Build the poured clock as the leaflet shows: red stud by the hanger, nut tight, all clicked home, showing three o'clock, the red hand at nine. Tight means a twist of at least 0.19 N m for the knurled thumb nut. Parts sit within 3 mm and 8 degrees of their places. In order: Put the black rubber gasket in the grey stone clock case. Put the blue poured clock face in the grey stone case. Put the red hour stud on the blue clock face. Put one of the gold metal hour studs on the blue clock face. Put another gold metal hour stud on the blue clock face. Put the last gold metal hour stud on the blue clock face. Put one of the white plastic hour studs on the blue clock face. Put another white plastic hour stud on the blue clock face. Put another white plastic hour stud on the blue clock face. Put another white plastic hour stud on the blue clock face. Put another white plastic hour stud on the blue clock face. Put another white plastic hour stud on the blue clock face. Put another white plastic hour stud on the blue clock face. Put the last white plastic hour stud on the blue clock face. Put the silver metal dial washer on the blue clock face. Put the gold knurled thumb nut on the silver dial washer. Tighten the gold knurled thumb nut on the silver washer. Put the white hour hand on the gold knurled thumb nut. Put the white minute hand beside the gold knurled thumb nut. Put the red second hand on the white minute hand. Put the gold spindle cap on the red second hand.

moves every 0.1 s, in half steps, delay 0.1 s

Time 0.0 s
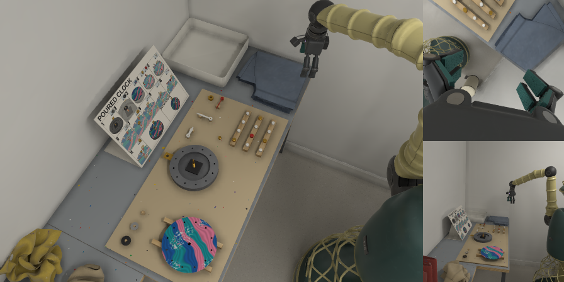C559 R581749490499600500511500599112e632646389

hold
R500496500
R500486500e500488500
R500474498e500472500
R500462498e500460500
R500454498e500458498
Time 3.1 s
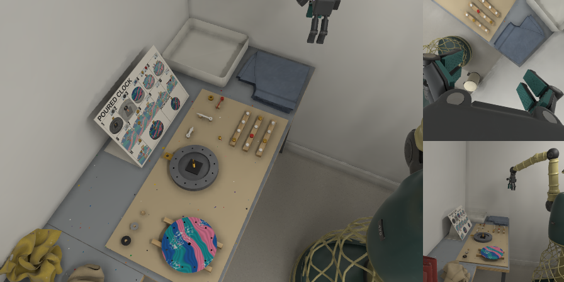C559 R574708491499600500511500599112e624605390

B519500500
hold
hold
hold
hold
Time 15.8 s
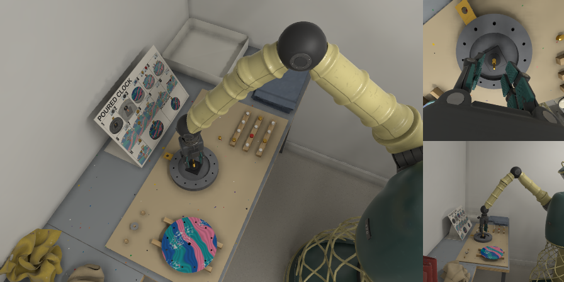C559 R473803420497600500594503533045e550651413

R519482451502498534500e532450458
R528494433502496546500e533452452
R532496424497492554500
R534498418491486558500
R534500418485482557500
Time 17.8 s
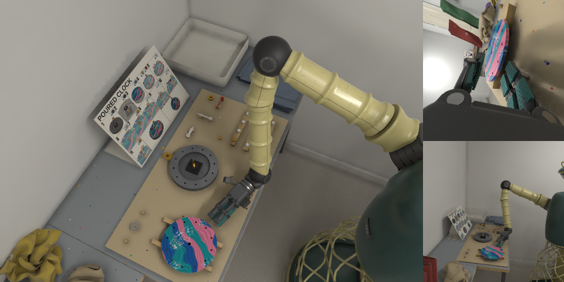C559 R495816365428521434516598514045e538690442

R500500498
R498500498
hold
hold
hold
R502514498500500500476
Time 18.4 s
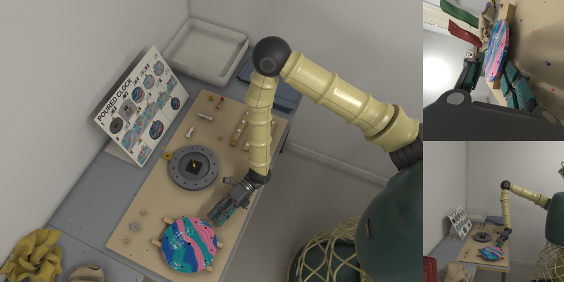C559 R495816365428521434516598514045e537690442

R500528498
R492530494
R485520487
R475510479
R469504472
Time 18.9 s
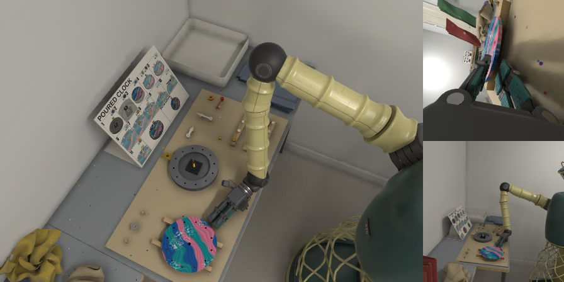C559 R492822362428521434516598514021e534696439

R473500475
R481498483
R492498494
R498498498
hold
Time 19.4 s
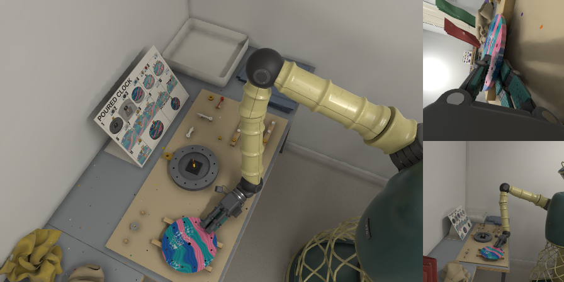C559 R488822358428521434516598514021e533696436

hold
R500500500500500500478
hold
hold
hold
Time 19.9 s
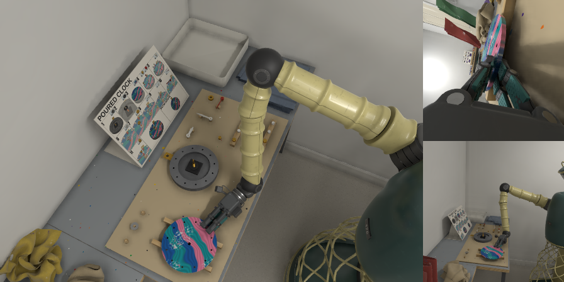C559 R488822358428520434515598514011e533696437

R500500500498500502500
R500494500492500508500
R500484500487500511500
R500470500485500513500
R500454502487502513500
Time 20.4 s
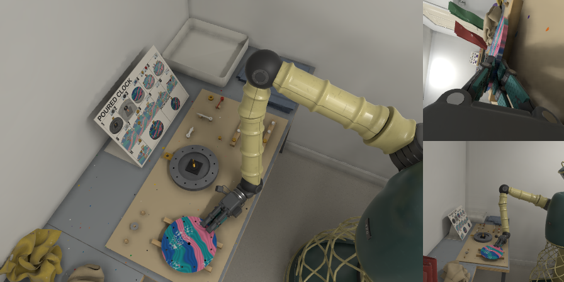C559 R487817359426506433504600504008e533701441

R501440510489506511500e517478523
R505436526492512508500e523468527
R508446546496520504500
R508462569498528504500
R509480587500534504500
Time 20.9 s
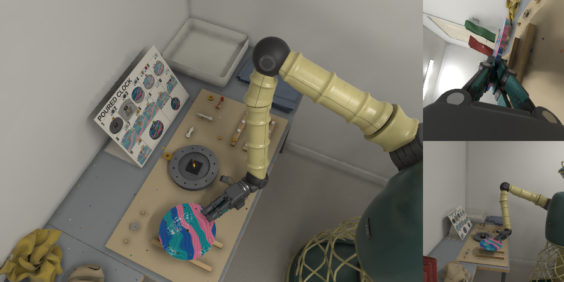C559 R489805369417500444500600500008e540694450

R511490597500538502500
R513494603498540502500
R512496605498542504500e531520554
R514500605500544504500
R513500601500542504500
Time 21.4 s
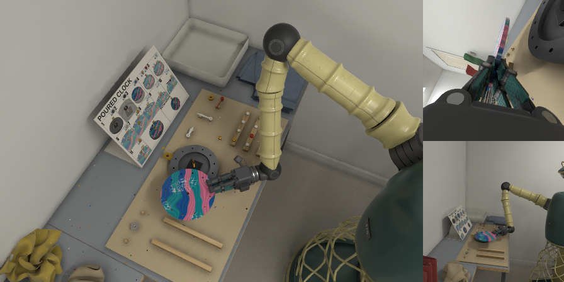C559 R493803399402499483499600500008e549697465

R511500593500538502500
R510498581500532502500
R509498565500526504500
R506500546500520504500
R504500532500514502500
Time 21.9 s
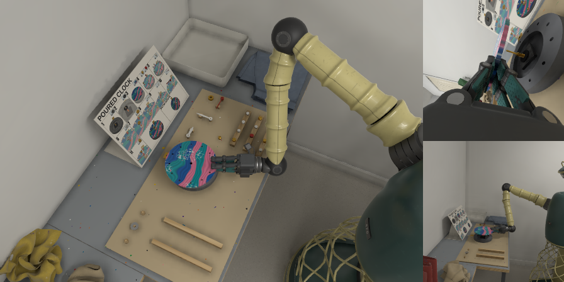C559 R496803417400498507498600500008e557702475

R503500518500508502500
hold
hold
hold
R502498502
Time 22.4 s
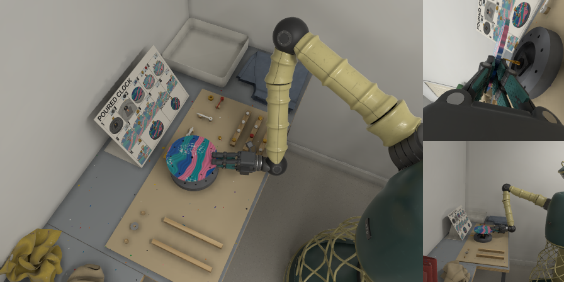C559 R496804419400498510498600500008e557702476

R506500506
R504506504
R502516502
R500526500
R500532500
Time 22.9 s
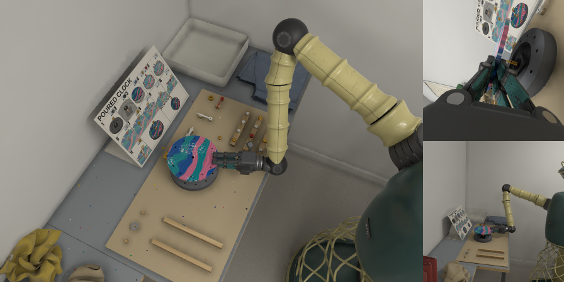C559 R497808420400498510498600500008e557705477

R500536498e481530489
R500534498e481530487
R500528498500500498500
R502520498
R502514500498500496500
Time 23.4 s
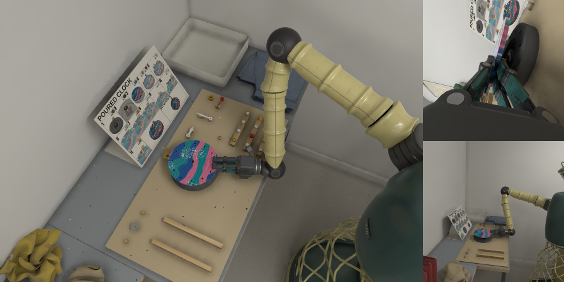C559 R497816420400499509499600500008e553712474

R500510500498500494500
R498508500500500494500
R500508498500500494500
R500504498500500496500
R500500500500500498500
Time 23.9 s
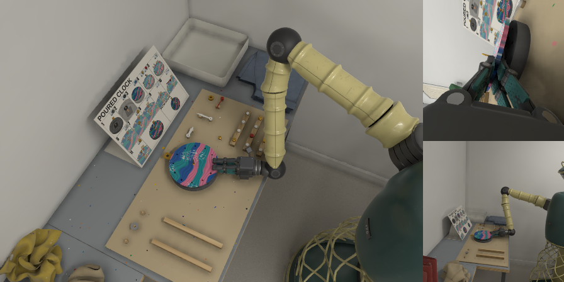C559 R497818420401505510505600499008e553711475

hold
hold
R500498498
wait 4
R500498498500500500514
R500498498500500500506
hold
